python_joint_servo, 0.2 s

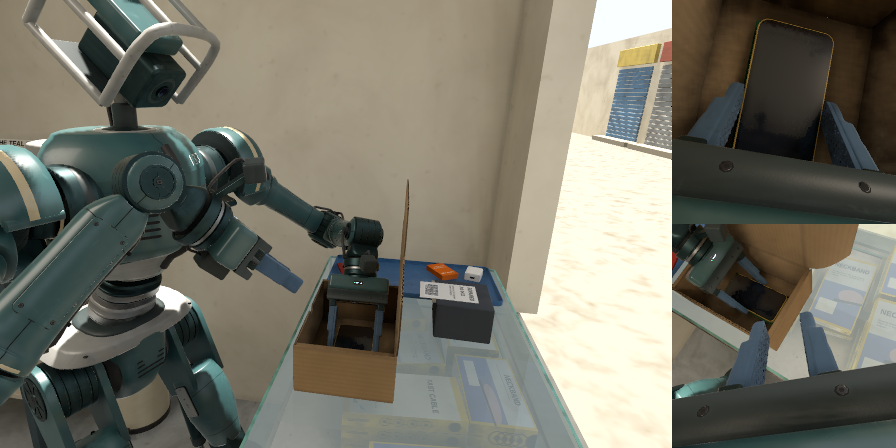R joints 58 39 -36 131 -105 84 16, 403 -54 229, 37 65 -67, 87 -50 0, 30. L joints 29 48 -35 120 -109 75 -21, 415 136 28, 20 -54 -82, -94 -35 0, 70. Torso joints 414. Base. Camera 710 -472 466, -46 83 -30, 87 49 3
right.servo_j([1.014, 0.675, -0.636, 2.291, -1.829, 1.459, 0.279])
right.gripper.move(0.030)
left.servo_j([0.508, 0.839, -0.618, 2.103, -1.905, 1.318, -0.358])
left.gripper.move(0.070)
torso.move(0.414)
base.move(0.000, 0.000, 0.000)

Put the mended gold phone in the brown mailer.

left.gripper.move(0.083)
